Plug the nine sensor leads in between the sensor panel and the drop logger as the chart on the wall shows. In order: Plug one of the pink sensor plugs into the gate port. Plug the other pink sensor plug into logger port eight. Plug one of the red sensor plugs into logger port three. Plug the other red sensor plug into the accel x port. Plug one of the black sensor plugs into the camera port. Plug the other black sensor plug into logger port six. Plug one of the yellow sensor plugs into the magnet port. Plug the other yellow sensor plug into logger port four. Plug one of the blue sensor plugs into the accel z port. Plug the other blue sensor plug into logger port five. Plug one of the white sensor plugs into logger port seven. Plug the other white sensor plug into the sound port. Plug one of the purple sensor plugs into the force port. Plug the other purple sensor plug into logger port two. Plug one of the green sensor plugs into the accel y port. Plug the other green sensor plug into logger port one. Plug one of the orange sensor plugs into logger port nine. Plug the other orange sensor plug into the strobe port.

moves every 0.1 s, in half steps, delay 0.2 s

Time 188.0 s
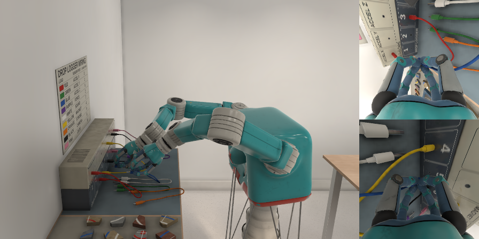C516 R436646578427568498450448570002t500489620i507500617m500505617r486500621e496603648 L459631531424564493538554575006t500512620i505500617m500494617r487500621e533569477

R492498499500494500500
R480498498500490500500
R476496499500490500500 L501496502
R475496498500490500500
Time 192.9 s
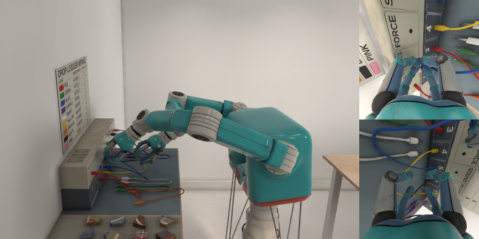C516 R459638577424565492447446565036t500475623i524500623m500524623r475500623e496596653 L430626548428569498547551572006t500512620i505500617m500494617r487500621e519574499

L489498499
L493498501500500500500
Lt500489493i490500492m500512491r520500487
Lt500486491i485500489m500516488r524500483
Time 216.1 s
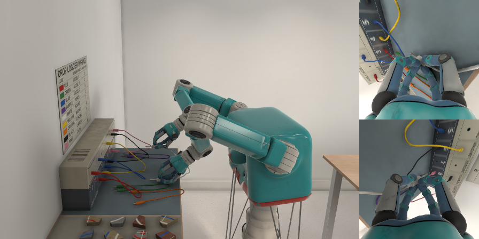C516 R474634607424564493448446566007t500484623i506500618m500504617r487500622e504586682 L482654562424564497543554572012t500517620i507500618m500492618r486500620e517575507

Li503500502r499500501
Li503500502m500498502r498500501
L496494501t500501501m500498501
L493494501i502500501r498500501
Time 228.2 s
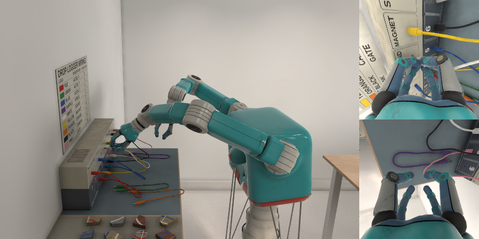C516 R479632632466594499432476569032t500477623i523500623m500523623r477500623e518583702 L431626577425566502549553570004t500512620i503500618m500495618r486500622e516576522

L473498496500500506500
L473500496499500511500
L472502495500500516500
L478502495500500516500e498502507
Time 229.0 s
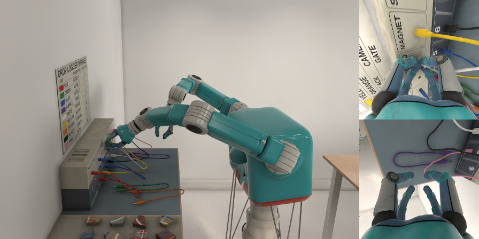C516 R479632632465594499432476569032t500477623i523500623m500523623r477500623e518583702 L426626577420559502544557569004t500512619i503500618m500495618r485500622e516577524

hold
L493498498t500486491i482500485m500520485r525500483
L500496500t500499500i499500500m500501500r501500500
L503496500t500501500i501500500m500499500r499500500
Lt500503500i502500500m500498500r498500500
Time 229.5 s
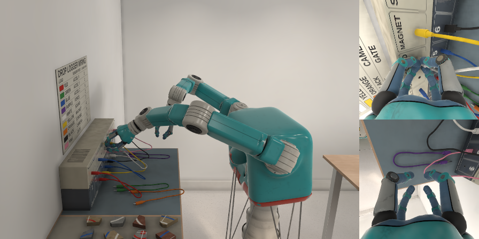C516 R479632632466594499432476569032t500477623i523500623m500523623r477500623e518583702 L426626577420559502544557569004t500512619i504500618m500494619r485500622e516576524

Lt500503499i503500499m500498499r498500499
L504500499t500507501i510500501m500492501r496500500
L513490500t500510503i513500503m500489502r494500500
L521476500t500512504i513500504m500489503r494500501
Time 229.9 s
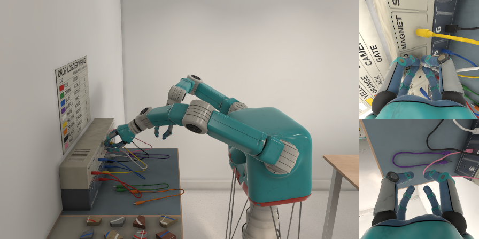C516 R479632632466594499432476569032t500477623i523500623m500523623r477500623e518583702 L426626577419559502543558569012t500515619i507500619m500490620r481500622e516576524

L535470501500498500500t500507502i509500503m500491502r497500500
L546472498t500500501i506500502
L560478494500492494500m500497501
L569484486501484492500m500498501
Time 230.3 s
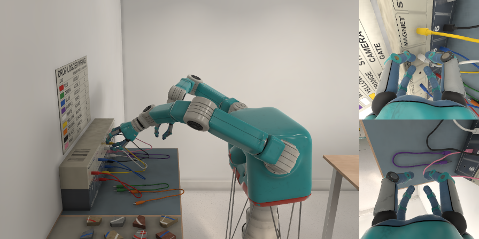C516 R479632632466594499432476569032t500477623i523500623m500523623r477500623e518583702 L430622577419559501543558570033t500526623i520500622m500480622r476500623e518572522

L564488485501484492500r500500501
L548492488501488492500i501500500
L526496494
hold
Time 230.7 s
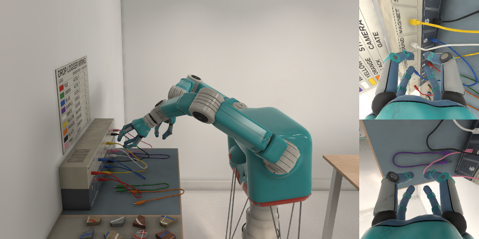C516 R479632632466594499432476569032t500477623i523500623m500523623r477500623e518583702 L445619574423563494539555574034t500524623i523500623m500477623r476500623e523563519

hold
hold
B499500497
B498500487
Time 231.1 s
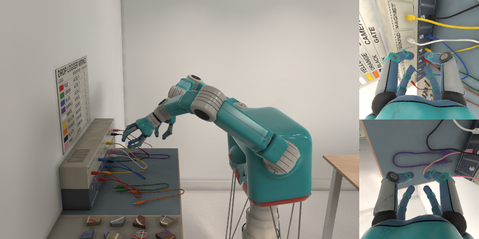C516 R479632632466594499432476569032t500477623i523500623m500523623r477500623e518583702 L447619574424564493539554575034t500524623i523500623m500477623r476500624e523563518

B496500471
R504496502 B493500457
R505496503 L504496505 B491498447
B490496438
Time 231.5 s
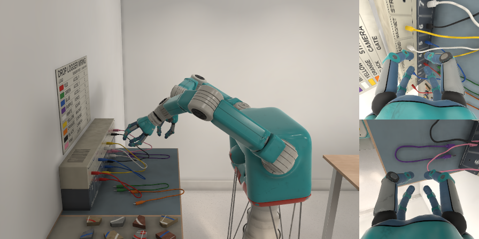C516 R484632640466594502437476574032t500477623i523500623m500523623r477500623e529583707 L448619584423564498544554571034t500524623i523500623m500477623r476500624e520563523

B489495428
R500498503 B488493422
L501496502 B488490420
B489488419
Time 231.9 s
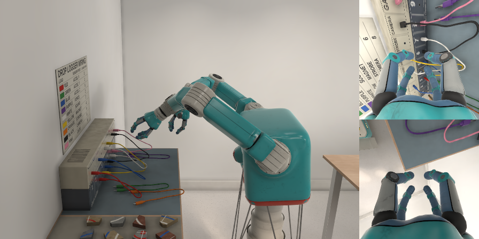C516 R500632657466594507451476584032t500477623i523500623m500523623r477500623e556583715 L455619608424564512556554563034t500524623i523500623m500477623r476500624e515563536

B490486423
B492484432
B495482443
B498480457
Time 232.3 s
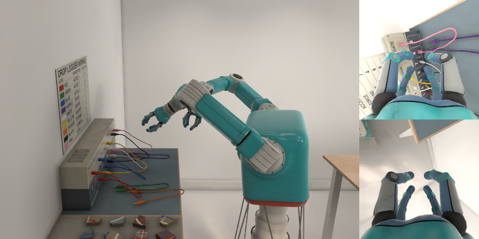C516 R516632669468594512464476590032t500477623i523500623m500523623r477500623e577583718 L464619628427564523565554553034t500524623i523500623m500477623r476500624e512563546

R499498498
L500498497
hold
L502494496
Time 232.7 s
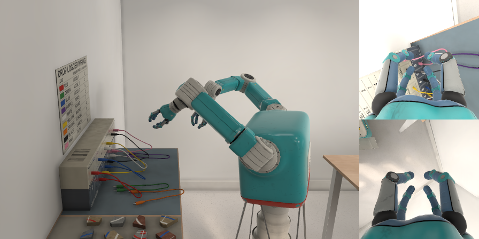C516 R525632676469594515473476593032t500477623i523500623m500523623r477500623e593583718 L470619640430564530570554547034t500524623i523500623m500477623r476500624e510563555

R502496499
hold
hold
hold
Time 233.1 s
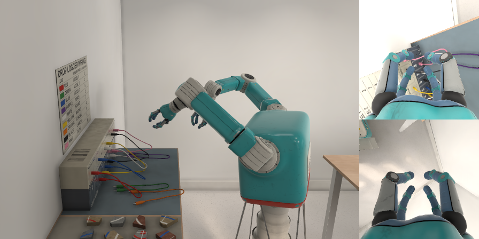C516 R525632676469594515473476593032t500477623i523500623m500523623r477500623e594583718 L470619640430564530570554547034t500524623i523500623m500477623r476500624e510563555

R477502473499492498500 L504496465 B500500500
R450508448500484497500t500504500i496500500m500497500r504500500 L504498431
R442510434500482497500t500512500i488500500m500489500r511500500 L506496411
R436516434499482496500i488500500r512500500 L500498408
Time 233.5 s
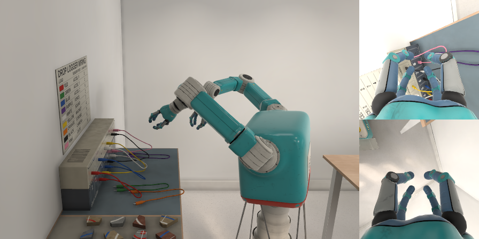C516 R522633672470594514469477592032t500477623i523500623m500523623r477500623e591584717 L471619635430564530570554546034t500524623i523500623m500477623r476500624e510562552

R436522437499482496500i491500500m500491500r509500500 L502498409
R440520436500480497500t500509495i485500492m500486493r514500493 L506494408e499484419
R443522436499480498500t500503500i497500500m500497500r503500500 L507496410e504486421
R441524437499482498500t500507496i489500494m500490494r511500494 L504498412
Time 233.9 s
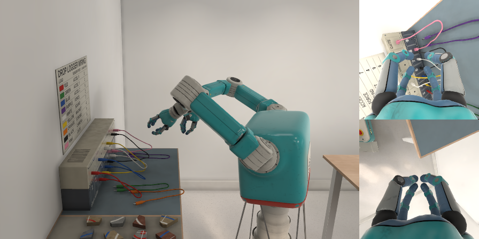C516 R508637657471595509456478587010t500489623i512500623m500513623r488500623e574586708 L471619615430564531570554547034t500524623i523500623m500477623r476500624e507557534

R443524439500482497500t500509495i486500492m500487492r513500492 L503498408
R443522439500482497500t500499501i501500501m500502501r499500501 L505496410
R441518437497482497500t500500501i499500499m500499500r501500500 L505496444
R440516438497480497500t500498502i503500502m500502503r497500503 L503498479
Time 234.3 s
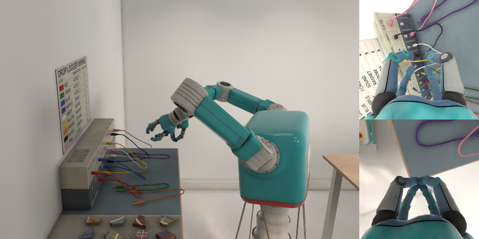C516 R494643643473596505443480579001t500493621i506500621m500507620r494500620e559591696 L471619595430564531570554547034t500524623i523500623m500477623r476500624e508556514

R441514440500482497500t500502499i497500499m500498500r502500499
R445514442500484497500t500500501i502500501m500500501r499500501
R468524462499490493500
R491536489499496490500
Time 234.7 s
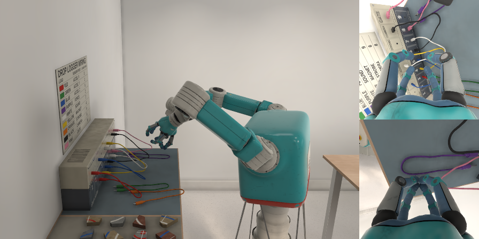C516 R481647630476597501432483571005t500491623i508500622m500509623r492500622e549595680 L471619590430564530570554547034t500524623i523500623m500477623r476500624e508557506

R504538502500498487500
R513530500500500484500t500500499
R540514498501502483500
R568506500501500483500
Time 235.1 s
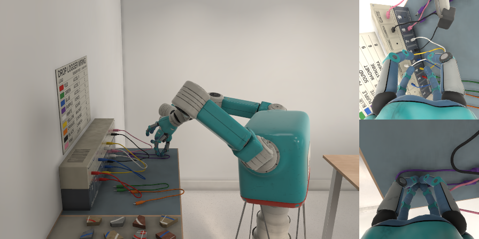C516 R479655627485599499428490568005t500491624i510500623m500510623r491500623e544601672 L472619590430564530570554547034t500524623i523500623m500477623r476500624e508557506

R579504501500500482500t500498501
R579504501500500482500r498500501
R577510501502500480500
R577518501502500480500t500498501r498500501e509500523 L502496499
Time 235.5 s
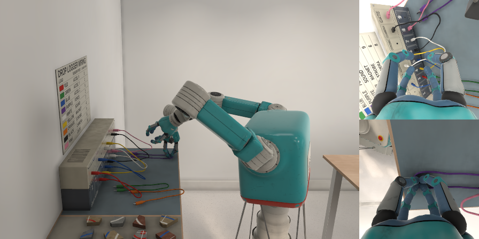C516 R494656626499600500427499568004t500491622i509500623m500509623r492500622e547600678 L472619590430564530570554547034t500524623i523500623m500477623r476500624e508557506

R578522499502500480500i500500501e511504525
R581524499502500480500t500499501m500502502
R574504500500502482500
R570490499499500483500t500501500
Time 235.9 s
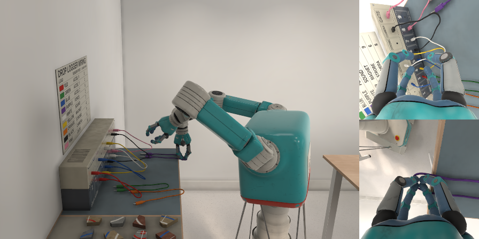C516 R509659626511599501427508568005t500490623i509500623m500509623r491500623e548600682 L472619590430564530570554547034t500524623i523500623m500477623r476500624e508557506

R538462499499500490500m500499500r501500500
R506438500t500497500i504500500m500503500r497500500
R486442502501500502500t500488500i512500500m500512500r488500500
R479460503501500507500t500487500i513500500m500513500r487500500
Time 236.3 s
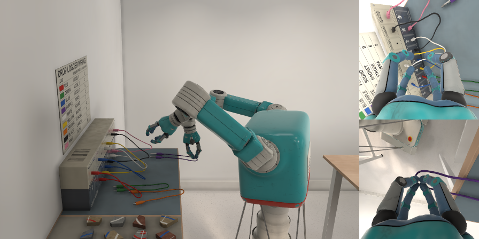C516 R519652626520598500429514569006t500490623i510500623m500510624r490500623e551598686 L471619590430564530570554547034t500524623i523500623m500477623r476500624e508557506

R468478509500500521500
R460488515499500533500
R460492518499500535500
R457492518500502534500
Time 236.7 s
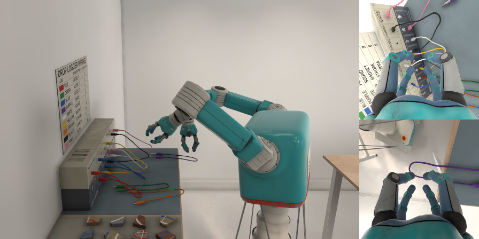C516 R512647628506600500427504569031t500478623i521500623m500522623r478500623e552594687 L472619590430564530570554547034t500524623i523500623m500477623r476500624e508557506

R459490517500502534500
R460488515500500534500
R460488515500500534500
R459490517500500534500
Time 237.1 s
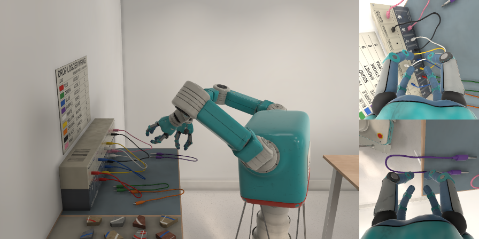C516 R502646632480598500429486569032t500477623i522500623m500523624r477500623e555593691 L472619590430564530570554547034t500524623i523500623m500477623r476500624e508557506

R459490517500500534500
R459490517499500533500
R459490517499500533500
R459490517500502534500
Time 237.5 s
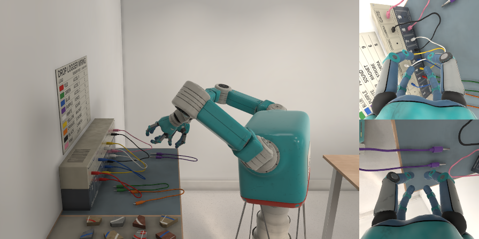C516 R492644636456590499435468569032t500477623i522500623m500523624r477500623e558594695 L472619590430564530570554547034t500524623i523500623m500477623r476500624e508557506

R458490515499500535500
R456492516499500535500
R457494518500502534500
R462494514500500531500e504514507
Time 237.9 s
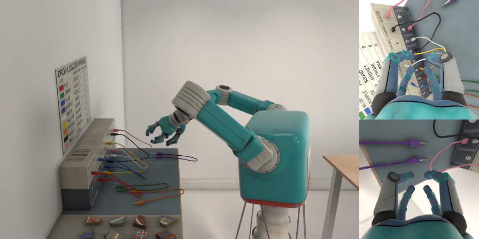C516 R483642639437577499444455570032t500477623i522500623m500523624r477500623e559596698 L472619590430564530570554547034t500524623i523500623m500477623r476500624e508557506

R478496508500500518500e504512507
R494496502499500508500e501504502
hold
hold
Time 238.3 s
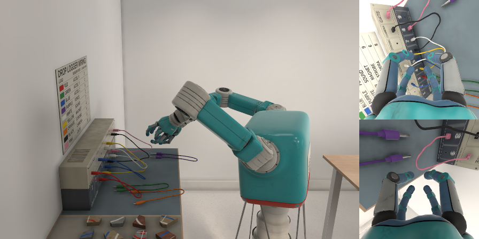C516 R476642642424565499453446570032t500477623i522500623m500523624r477500623e560600700 L472619590430564530570554547034t500524623i523500623m500477623r476500624e508557506

hold
hold
R504504483500502500500t500498500i503500500m500502500r498500500
R507516465500506500500
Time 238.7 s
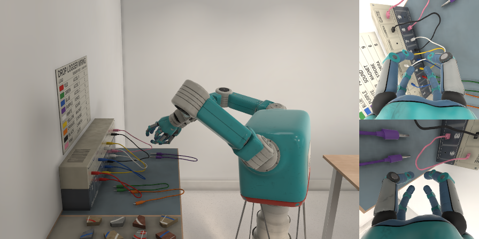C516 R475642642423564499454446570032t500477623i522500623m500523624r477500623e560599700 L471619590430564530570554547034t500524623i523500623m500477623r476500624e508556507

R508528454500506500500i502500500
R510532453500506500500
R508530469
R501526489
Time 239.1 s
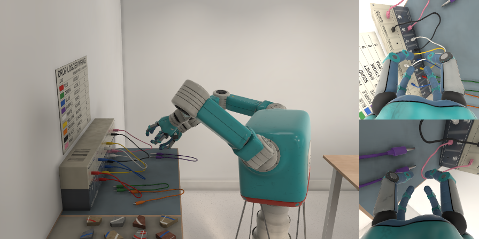C516 R477646634423564502456446572035t500475623i525500623m500524624r476500623e556602696 L472619590430564530570554547034t500524623i523500623m500477623r476500624e508556507

R499524498
R497522500
R497512500
R500506500r499500500
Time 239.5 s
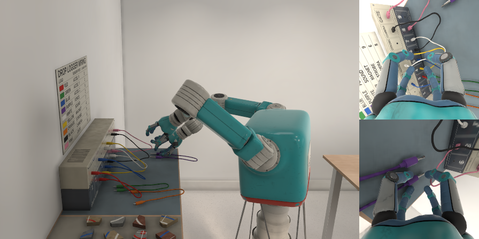C516 R477653632423564503457446572035t500476623i525500623m500525624r475500623e554606692 L472619590430564530570554547034t500524623i523500623m500477623r476500624e508556507

Rt500498500r498500500
Rt500497501
Rr496500501
Rt500496501
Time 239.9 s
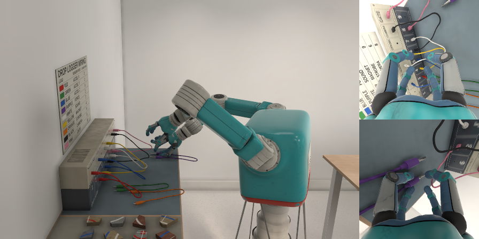C516 R476653631423564502457446572034t500477622i525500623m500525624r477500622e554607692 L472619590430564530570554547034t500524623i523500623m500477623r476500624e508556507

Rt500495501
R500502503r495500502
R500500503
R500506503t500495502r494500502
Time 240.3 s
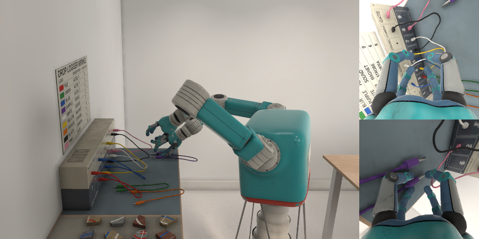C516 R476653631423564502457446572034t500477622i525500623m500525624r477500622e554607692 L472619590430564530570554547034t500524623i523500623m500477623r476500624e508556507

R501514502t500500501i495500499m500495499r501500501
R501520502t500509501i487500500m500487500r510500501
R501522502t500510501r511500501
Rt500509501i492500500m500494500r506500501
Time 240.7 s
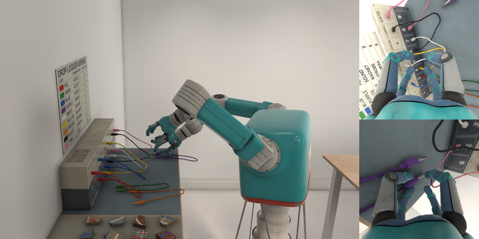C516 R476653632423563502457446572031t500478622i523500623m500523623r479500622e554607692 L472619590430564530570554547034t500524623i523500623m500477623r476500624e508556507

Rt500497501i496500499m500496499r498500500
Rt500512493i482500488m500481488r519500488
Rt500523483i468500473m500467473r534500473
Rt500530476i464500463m500463462r541500461
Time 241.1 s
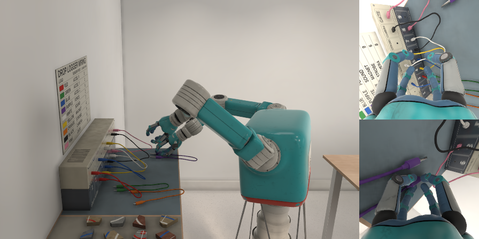C516 R476654632423563502457445572015t500484623i513500623m500513623r484500623e554608692 L472619589430564530570554547034t500524623i523500623m500477623r476500624e508556507

Rt500530475i469500467m500468466r540500460
Ri469500468
Rr540500460
hold
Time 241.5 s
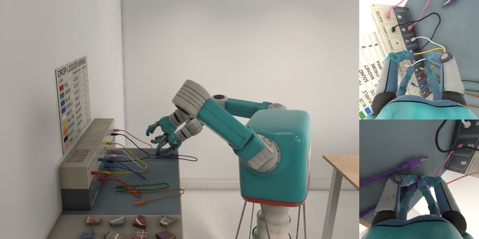C516 R476654632423564503457445572005t500486621i505500617m500504618r487500622e554608692 L472619590430564530570554547034t500524623i523500623m500477623r476500624e508556507

hold
R501496502 Lt500497499i497500499m500504499r505500498
R504480505500502497500 L500500503500498500500t500494498i492500497m500509497r510500496
R503456513499506496500 L506506513500490500500t500498499i498500499m500503499r504500499
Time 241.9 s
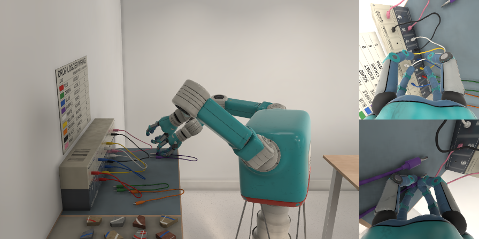C516 R476654632423564503457445572005t500486621i505500617m500504618r487500622e554608692 L472619590430564530570554547034t500524623i523500623m500477623r476500624e508556507

R501442526498510491500t500525481i473500476m500473474r536500468 L514514525500482500500t500501501i502500501m500498501r498500501
R495442546496516485500t500521486i478500483m500477481r532500476 L517524538500472500500i504500502
R492446559494520481500i478500482 L516532544500466500500
R492450567496520480500 L517536541500466500500
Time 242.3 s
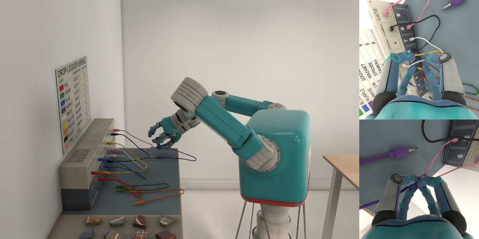C516 R476646636427568507459449575005t500486621i505500617m500505618r487500622e555603693 L473621593427564523565554554028t500521623i521500622m500480622r480500622e507555514

R491454570496520480500 L515536537501468502500
R491460579496522477500 L516536534501468502500
R491466582496522477500 L514536535500468500500
R493474556498516486500 L515536540500468500500e513530589
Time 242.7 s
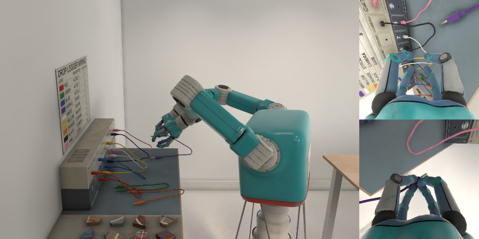C516 R474636652440579514464458583006t500486621i505500618m500505618r486500622e557595695 L476630602423564504549554569031t500522623i522500623m500478623r478500623e506558536

R498486525499508493500 L517534541500468500500e517534588
L518530540500468500500
L515526537500470500500
R502498499 L509516523500482500500
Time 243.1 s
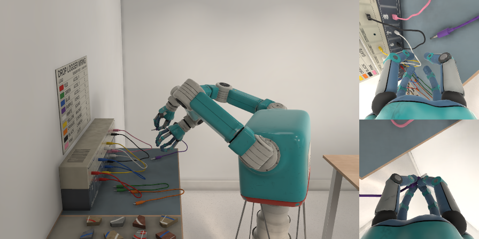C516 R473632662451585518468463587006t500486621i505500618m500505618r486500622e558592695 L480639611426564482528554579031t500522623i522500623m500478623r478500623e510566560

L505504509
R502496499
hold
hold
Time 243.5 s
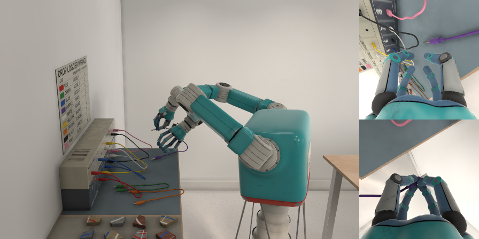C516 R473632662451585519468462587006t500486621i505500617m500505618r486500622e558592695 L481641614427564476521554581031t500522623i522500623m500478623r478500623e511570565

hold
hold
hold
R513488500 L497496497500492500500
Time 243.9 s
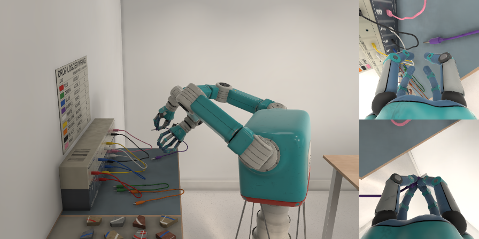C516 R473632662450585519468462587006t500486621i505500617m500505618r486500622e558592695 L481641614427564476521554581031t500522623i522500623m500478623r478500623e511570565

R523478499 L492496496500482500500
R530472501 L489498496500478500500
R530472501 L490498495500478500500
R518480500 L493496495501486502500
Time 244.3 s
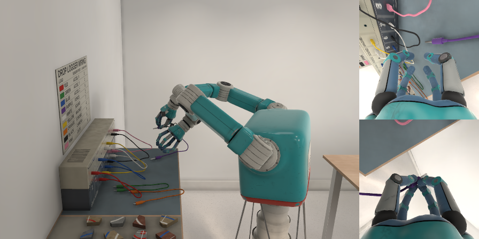C516 R476630663450585519468462587006t500486621i505500618m500505618r486500622e560590697 L479641614430564470514554583031t500522623i522500623m500478623r478500623e511571566

R508490501 L497496497501494502500
hold
hold
hold
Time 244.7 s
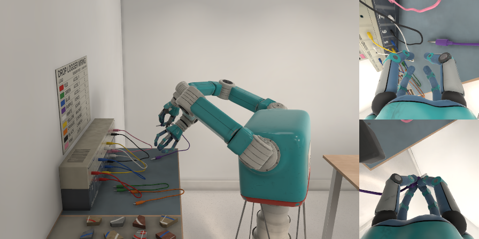C516 R479627663450585519468462587006t500486621i505500618m500505618r486500622e562588699 L478641613433564464506554584031t500522623i522500623m500478623r478500623e511573568

hold
Le488514495
Le477526488
L498502504t500505500i505500500m500495500r495500500
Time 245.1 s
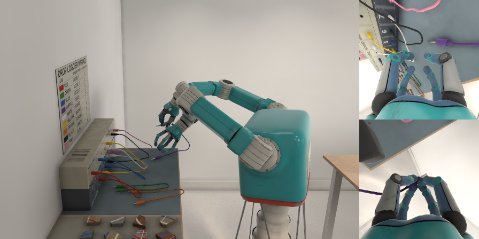C516 R479627663450585519468462587006t500486621i505500617m500505618r486500622e562588699 L478641613432564464506554584031t500522623i522500623m500478623r478500623e510574568

R502496499 L496510517
L496518529i504500500
L493526535
L491530529
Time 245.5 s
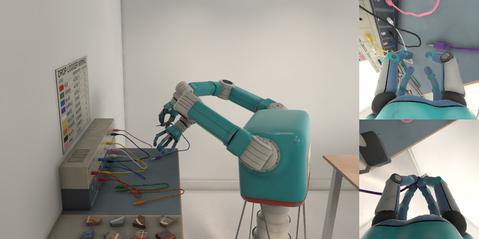C516 R479627663450585519468462587006t500486621i505500618m500505618r486500622e562588699 L477644617433564464506554584040t500527623i526500623m500474623r474500623e510580570

L492528515
L494526502
L499522498
L500516497
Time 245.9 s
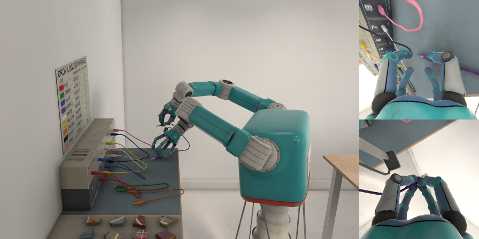C516 R479627663451585519468462587006t500486621i505500618m500505618r486500622e562588699 L475650621433564463506554584041t500527623i527500623m500473623r473500623e511585574

L500508497
L500504497
hold
hold
